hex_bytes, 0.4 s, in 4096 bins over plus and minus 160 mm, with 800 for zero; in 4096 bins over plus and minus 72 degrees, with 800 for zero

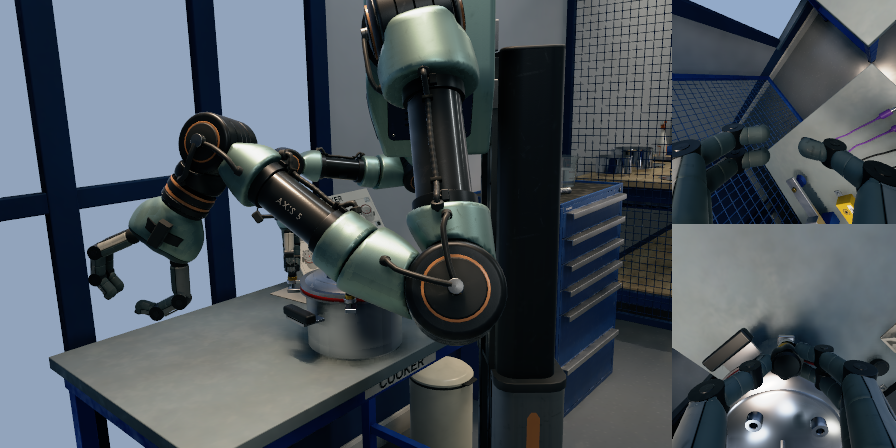R -117 366 1320, 0 100 0, -2 0 100, 21, tips 0 -19 145, 12 19 146, -12 21 147. L -274 236 706, -58 81 4, 81 58 -6, 25, tips 0 22 130, 12 -20 131, -12 -20 130. Base. Camera 556, -1 20 98, 100 4 0

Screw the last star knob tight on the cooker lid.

8068007FE800800800F158007ED80480080E7FF800800800800800800800800800CD9800800800800800800800800800800800800
